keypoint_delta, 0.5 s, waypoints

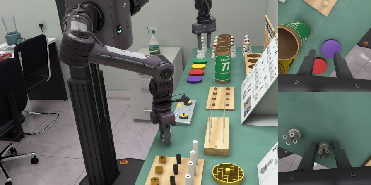R 33 601 975, 0 100 0, 31 0 -95, 34. L 289 412 1510, 0 100 0, -98 0 -21, 36. Camera 618, -4 38 92, 99 11 0

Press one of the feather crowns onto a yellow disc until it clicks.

R500501501507501477492501522 L500500500
